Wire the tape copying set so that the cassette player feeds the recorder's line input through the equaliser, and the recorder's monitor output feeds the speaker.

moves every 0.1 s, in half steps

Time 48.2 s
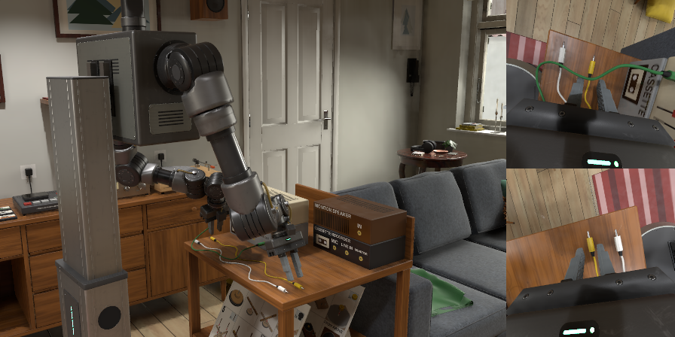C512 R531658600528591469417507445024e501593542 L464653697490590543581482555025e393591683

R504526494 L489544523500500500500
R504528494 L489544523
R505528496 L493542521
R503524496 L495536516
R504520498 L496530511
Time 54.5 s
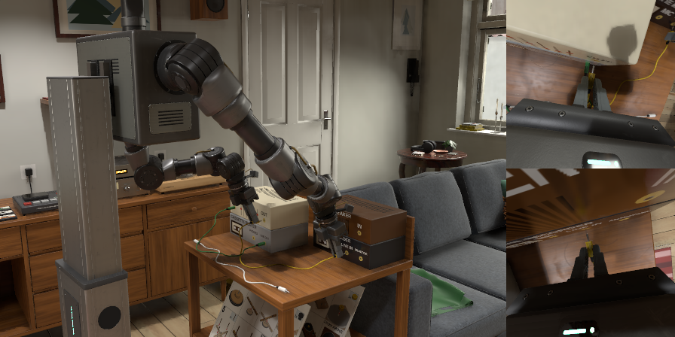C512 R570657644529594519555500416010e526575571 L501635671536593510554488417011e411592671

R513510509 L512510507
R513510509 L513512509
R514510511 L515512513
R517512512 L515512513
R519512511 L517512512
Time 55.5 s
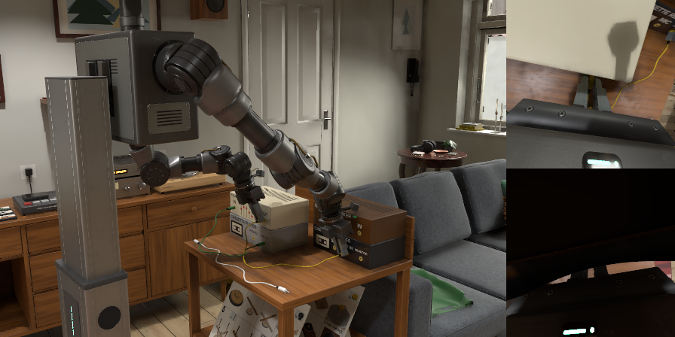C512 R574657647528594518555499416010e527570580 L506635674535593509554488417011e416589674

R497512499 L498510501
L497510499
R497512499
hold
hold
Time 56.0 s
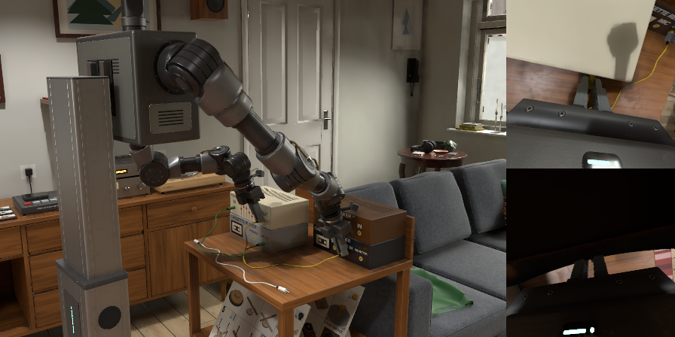C512 R574657647529594519555500416010e527571578 L506635674536593509554488417011e415589674

R500512500500498500515 L500510500500500500515
R500512500500498500513 L501510502500500500513
hold
R499508498500502500500 L497510499
R486494489500506500500 L482496495501496497500
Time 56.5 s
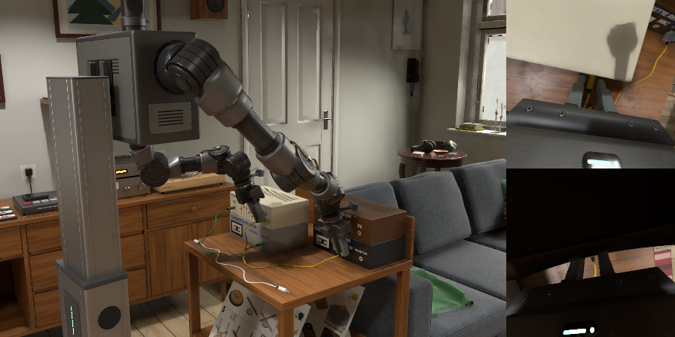C512 R574657647529594519555500416023e527571578 L506635674536593509554488417024e415589674

R469480473500514500500e502526441 L462482494500488496500
R452478452501530497500e488538426 L438486497503474492500e440524478
R441486438501544497500 L425498501504460489500e412514521
R435498436501550497500 L422512509503452487500e407496564
R440506441501554497500 L427522516504450489500
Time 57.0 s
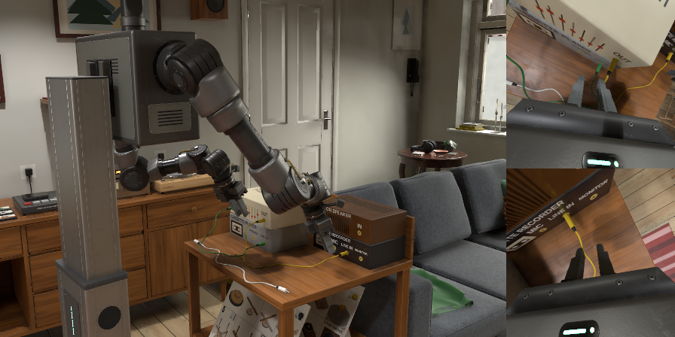C512 R562650635535593510529500404023e521581560 L491630674539590521573484434024e398593675

R440514442501554497500 L432528520505448491500
R441516444501554497500 L435530518504448494500
R440516442501554497500 L439530517503448496500
R439514443501552497500 L441528516501448497500
R437512444501552497500 L442526517502448499500
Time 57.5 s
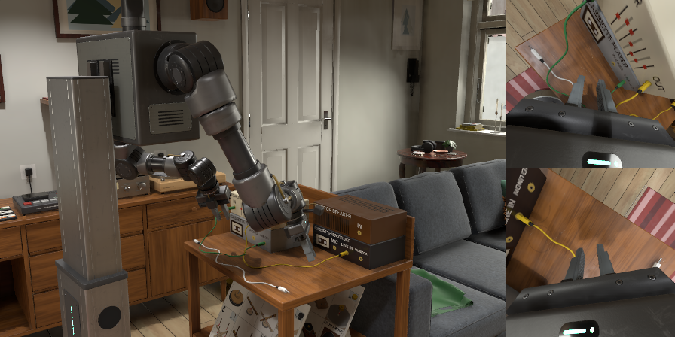C512 R544650619538592492475501403023e509590550 L472635679527587542596481479024e390586692

R437510449501550497500 L444524517501446502500
R438510450501548497500 L446524517499446503500
R440510449501548497500 L450524516497446504500
R440510449501546497500 L452522517497448504500
R439508452501544497500 L452522517495448503500
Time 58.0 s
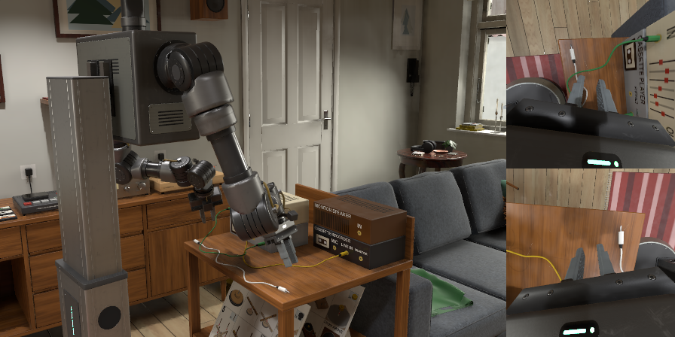C512 R527650605533592477436504423023e501593542 L458638684502588548595483528024e385589686

R440510454502542495500 L455522518493450504500e482518460
R443514457502540495500e476506474 L461526517490452503500
R463522465501528497500e480506481 L472530516492464502500
R480528478500516500500 L484532512496478502500
R493526490500506500500 L493526508
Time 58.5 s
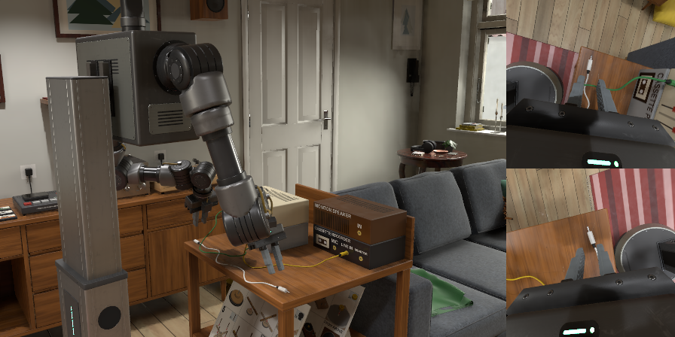C512 R517652597529591471419507442023e497594536 L450642688485591540581488558024e382593678

L497518504500498500500
hold
hold
hold
hold
hold
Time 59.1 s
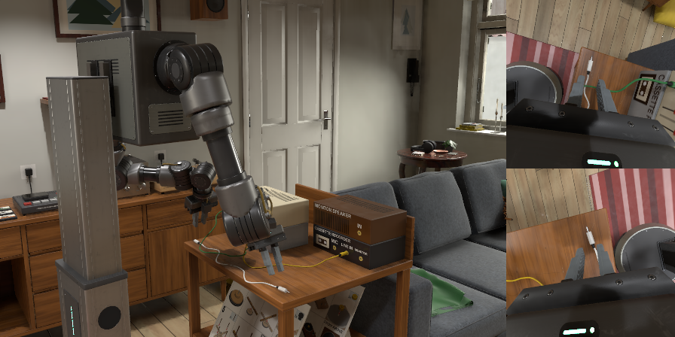C512 R517652596529591471419507442023e496594536 L450643688485591539581488558024e381593678

R502520495500492500500 L496528506
R505530488500484500500 L493548512
R509540482500484500500 L488566521
R512546483500486500500 L488576526
R512546488 L488574526
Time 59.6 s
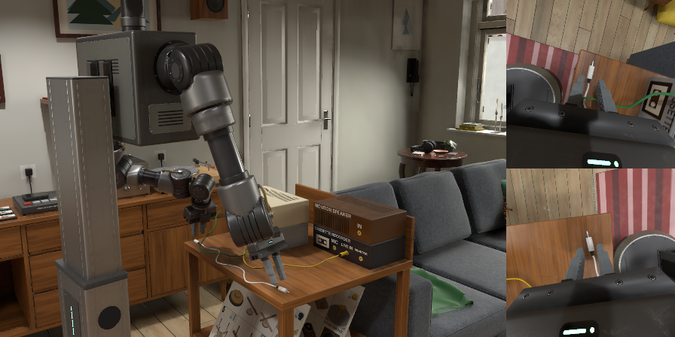C512 R519658593532591474426507433023e498593532 L448655693485591540581488558024e380592680

R511542490 L490566525
R506534495 L493550517
R505524496 L495534509
R502518499 L499522503
hold
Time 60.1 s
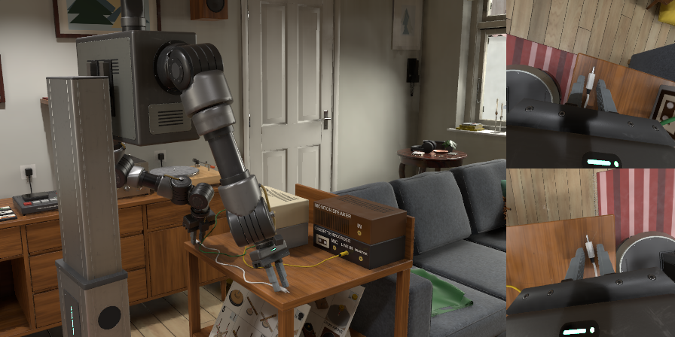C512 R520663592532591474426507433023e499593531 L447662696485591540581488558024e381592681

hold
R500510500500498500476 L498512501500500500476
L498512501
hold
hold
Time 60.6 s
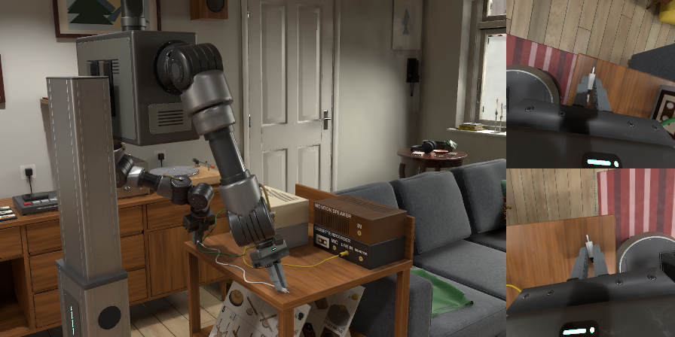C512 R520662592532591474427507432011e499593531 L447662696485591540581488558011e381592681

hold
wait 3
R490510498500494500500 L490508489500510500500
R479506494500486500500 L480506477500520500500
R471502490500478500500 L469504468500528500500
R466502490500474500500 L465502466500532500500
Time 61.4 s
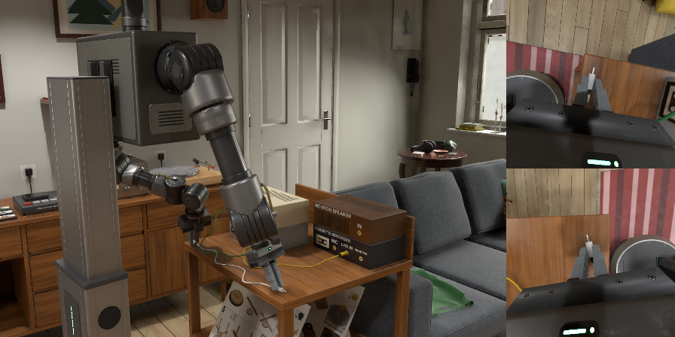C512 R517661591535591477433507426010e501592529 L443661692490591541587488547011e375590684

R463502489500472500500 L464502462500534500500
R469498491500474500500 L469498460500534500500
R493482499498474501500 L489480450498532501500
R524466508498472501500 L515462439498530501500
R560468517496466502500 L544460431499532503500
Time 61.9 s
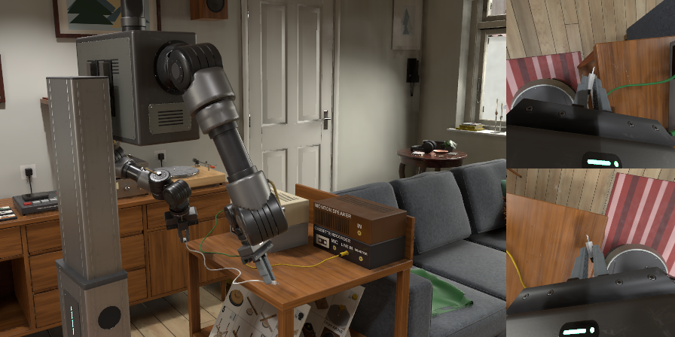C512 R513654590539591486454507411010e506589523 L438654680503591542597487519011e371584693

R585482527496460502500 L569468428501538502500
R597494535497458499500 L581476429502538499500
R602500539497456499500 L585480432501538497500e567518474
R603502538497456499500 L588482434498538496500
R598506536497456499500 L588484434498536496500
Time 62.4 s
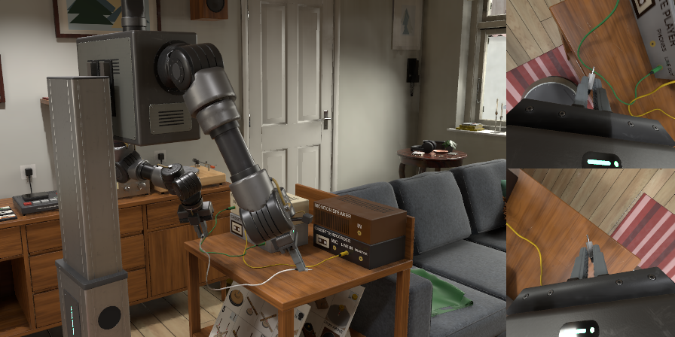C512 R538649599541591499491503400010e508588524 L459644661519590539598487484011e388589687

R596506537497456499500e539486525 L589482436499536494500
R596508537498456501500e550480529 L591482440497536495500
R594512536498456501500 L595482444496536493500
R587514536498458501500 L596484446496536493500
R582514535500462500500 L599482452496538493500
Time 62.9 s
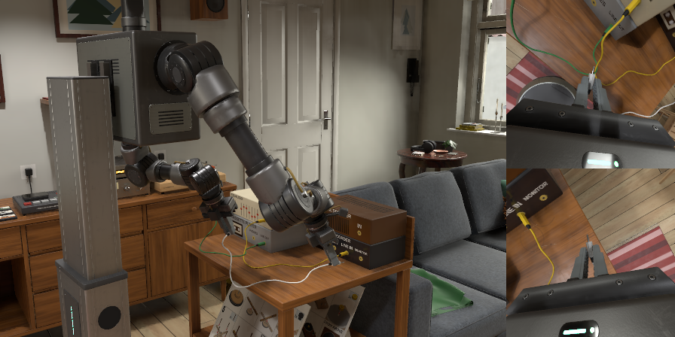C512 R564649609539591514532501405010e521582532 L484636645535589528586481453011e406590679

R577516534500464500500 L597484457495536494500
R568518529500470500500 L598486468495536494500
R554520525498478501500 L590492480496532495500
R534522519500488500500 L570500492496524497500
R519518511500494500500 L545506500499516498500
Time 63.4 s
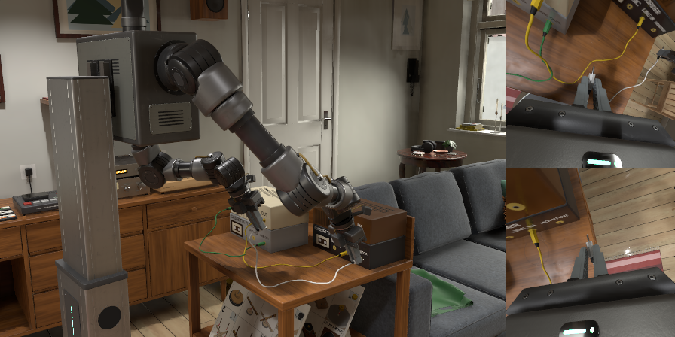C512 R580651616534591522553500415010e531576541 L508631638544589513568476431011e419589670

R506514504 L521510503
L505510502500502500500
hold
hold
hold
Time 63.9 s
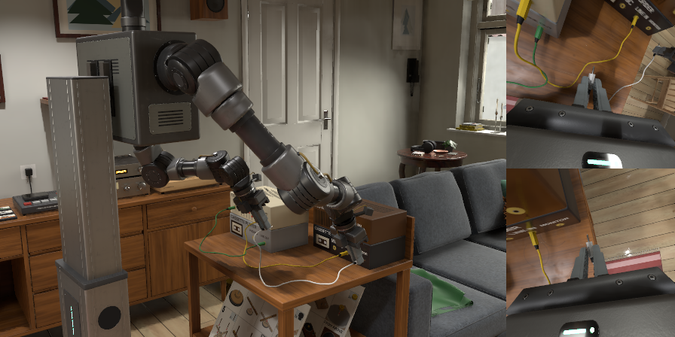C512 R581652616534591522554500416010e531576542 L510630638545589511566476429011e421589669

hold
L498512501
hold
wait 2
R491518513
R484526530
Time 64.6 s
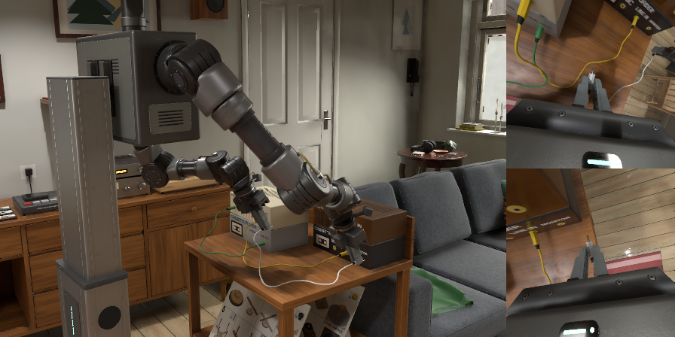C512 R580653618534591522554500416010e531576542 L510631638545589511566476429011e420589670

R478530546
R481530552498500501500
R491528549
R503522538
R510516524
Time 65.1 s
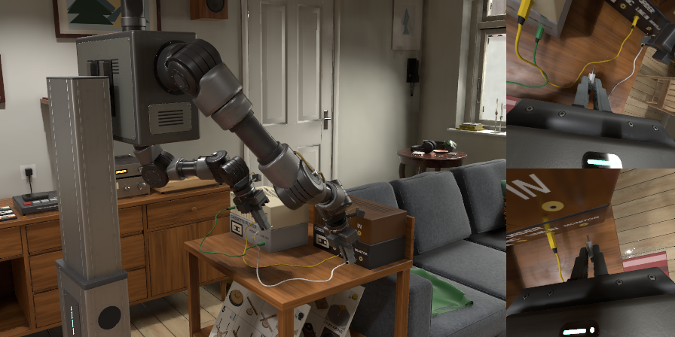C512 R578657630533592522554500416010e529577555 L510631638545589511566476429011e420589670

R513512514
R513512509
R513510509
R513510509
R516512510
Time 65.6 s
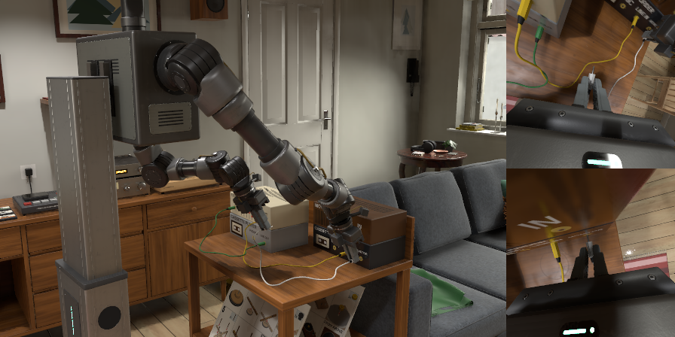C512 R581657632533592522554500416010e530575560 L510631638545589511566476429011e420589670

R516512510
R517510512
R516510510
R519510511
hold
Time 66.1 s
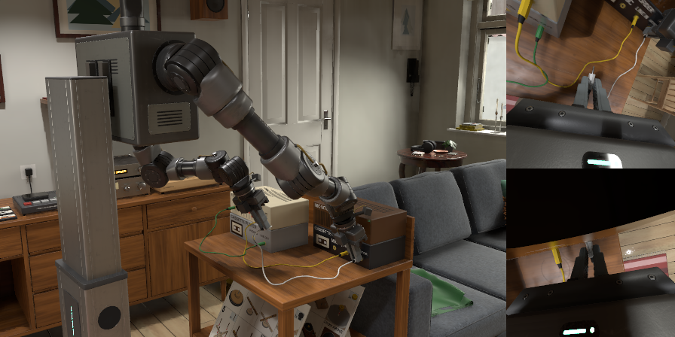C512 R584657634532592521554500416010e531573565 L510630638545589511566476429011e420589670

hold
R503510501
R496510497
hold
R495510498
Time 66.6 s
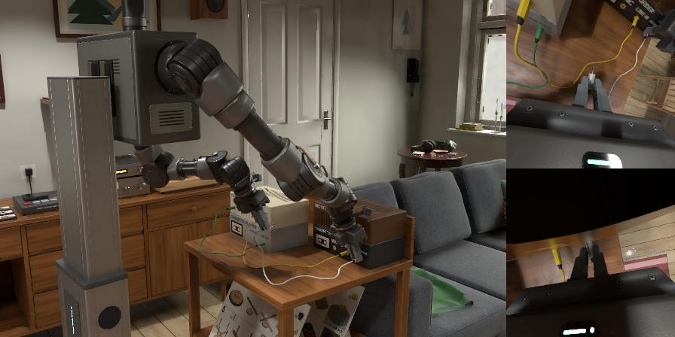C512 R584657634533592522554500416010e531574563 L510631638545589511566476429011e420589670

hold
hold
R497510499500500500514
R498512501500500500513
hold
R497508499e506494499
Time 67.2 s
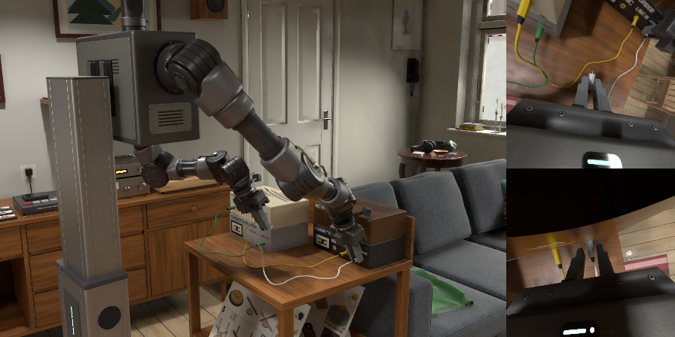C512 R583657634534592522554500416023e530574564 L510630638545589511566476429011e420589670

R490494494e507498479
R482476486
R472464480
R470458479
R473466482
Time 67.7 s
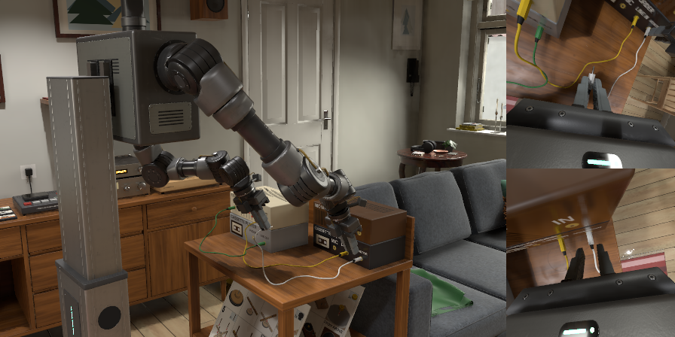C512 R578647630534592522554500416023e531575554 L510631638545589511566476429011e421589670

R483480488
R491498495
hold
hold
hold
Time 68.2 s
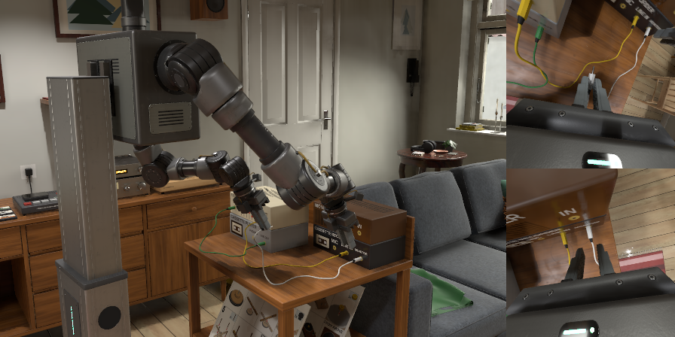C512 R576643629534592522554500416023e530576551 L510631638545589511566476429011e421589670

B500500499
B500500493
B500500480
R501512497 L501512497 B500500465
R502512495 B500500451
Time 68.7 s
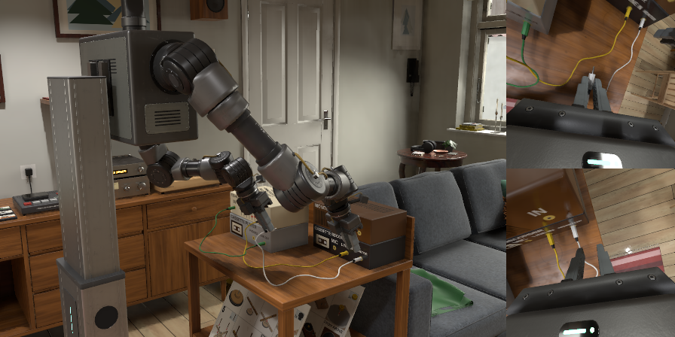C512 R579643617535592519548500412023e529576545 L514631631546589508560476424011e425589669

R501512493 B500500440
L501510497500502500500 B500500432
B500500427
R500510500 B500500425
L499512498 B500500427
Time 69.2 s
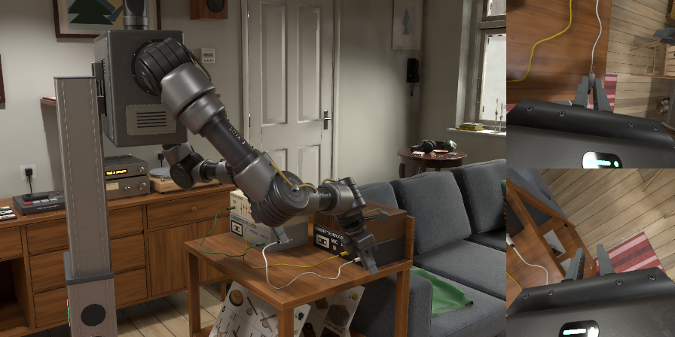C512 R582643573539592509524500403023e515576517 L523630603546589496538476411011e446589663

B500500431
L500512500 B500500438
B500500447
R499512503 B500500460
R500512504 B500500474
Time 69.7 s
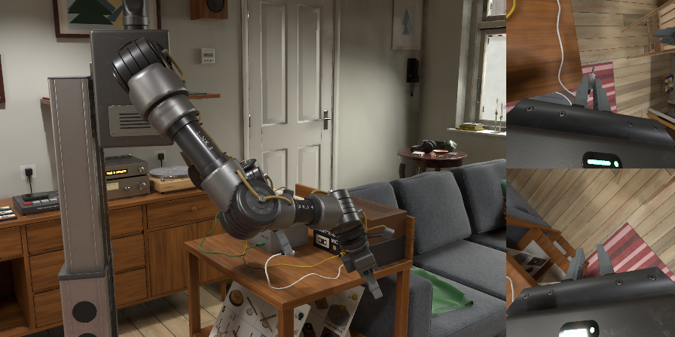C512 R576643540540592502504500400023e499576497 L525630581544589487520476405011e463589655

L500512504 B500500488
R501510506 L500512504
hold
hold
R499512498
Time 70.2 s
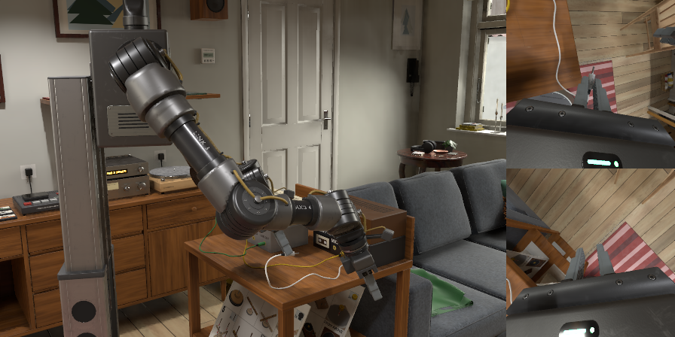C512 R576643539540592501503500400023e497576495 L525631580544589486519476405011e464589654

hold
hold
hold
R500502500 L518506527499496498500
L538510555498492496500
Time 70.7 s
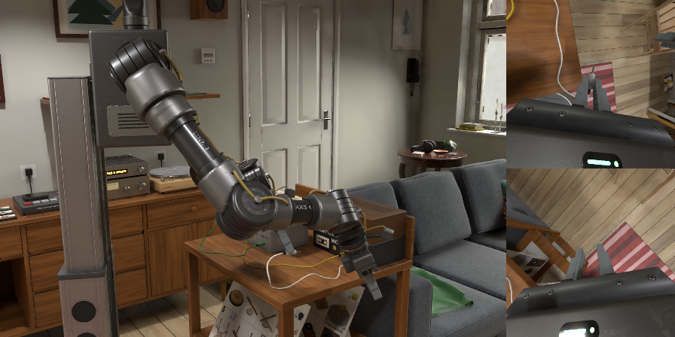C512 R576642539540592501503500400023e497576495 L527630584545588487521475405011e464589655

L552522579497488495500
L559528589496486493500
L565526595496484491500
R501512502 L564522598496484493500e514478565
L563518601497484495500e511480555
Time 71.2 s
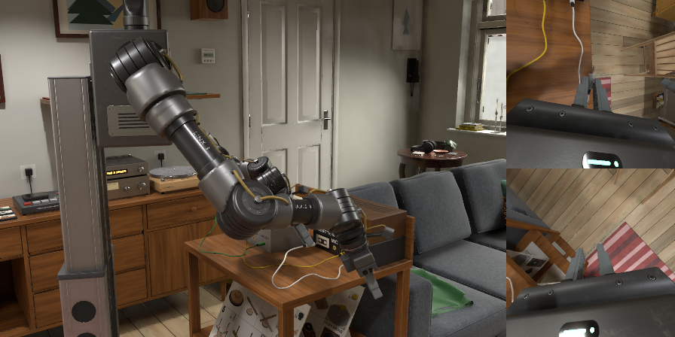C512 R576642539540592501503500400023e497576495 L543633608552585491532471410011e467585671

L562514599499482498500e509484540
L562508599501482502500e511486526
L561504597502482504500e516484514
L559502593502482508500e524482504
L554504587503482510500
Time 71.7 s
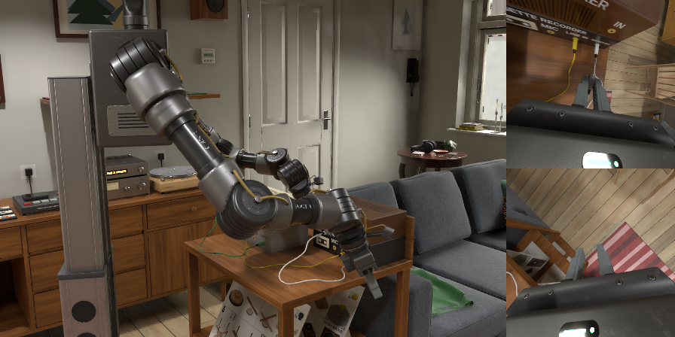C512 R576642539540592501503500400023e497576495 L560632634549587499547473416011e471580677

L542510562504486509500
L528516535503492505500
L515516517
hold
hold
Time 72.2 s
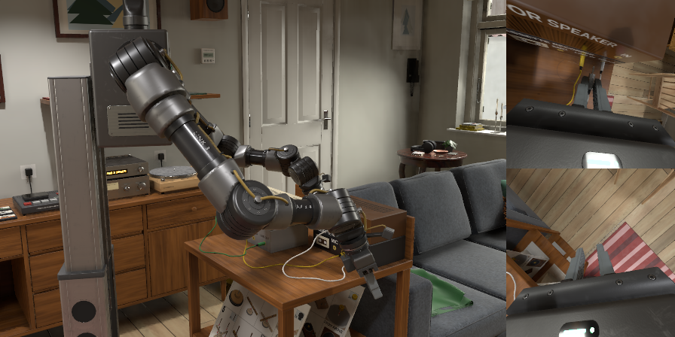C512 R576642539540592501503500400023e497576495 L565633641546589503552476418011e476577676

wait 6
L499512498
hold
hold
hold
L509514487
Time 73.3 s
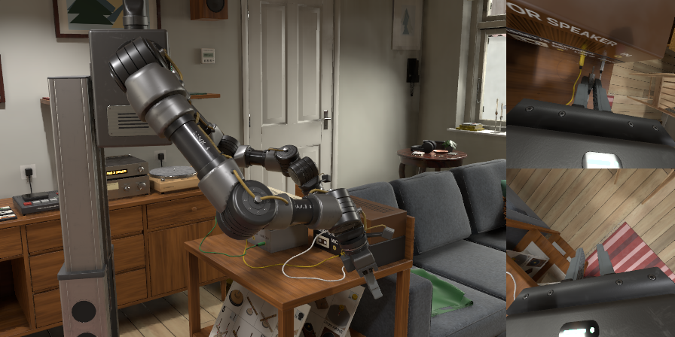C512 R576642539540592501503500400023e497576495 L565633641546589503552476418011e476577676

L520518472501502502500
L531522463499502503500
L539522461
L540520472
L536516487500500500500
